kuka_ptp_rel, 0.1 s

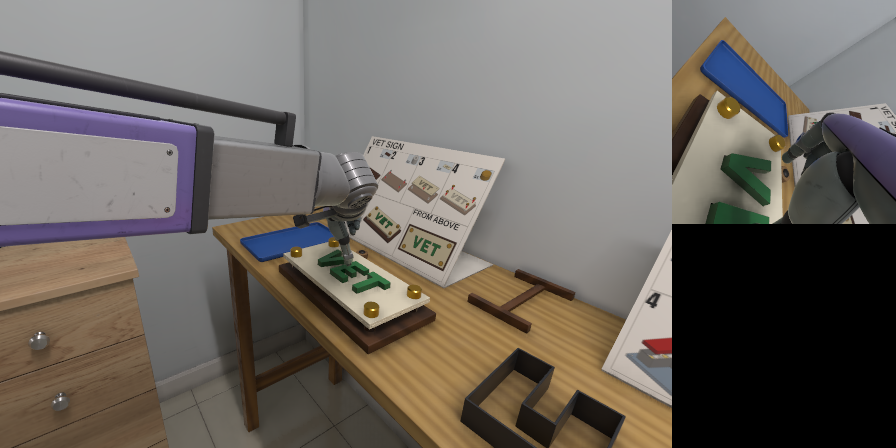R joints -7 79 120 45 -49 -85, 727 194 94, 31 7 -95, 38 91 19, 44, tips 18 2 122, 16 84 123, 6 36 87, -8 31 78, -18 32 70. Torso joints 700. Base. Camera 306 -305 391, 59 73 -36, 78 -62 2

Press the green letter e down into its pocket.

PTP_REL {A1 -0.10, A2 0.63, A3 1.0, A4 -2.92, A5 -1.79, A6 -0.54}
GRIP(36.5)
SET_thumb({thumb_x -0.5, thumb_y 1.9, thumb_z 0.0})
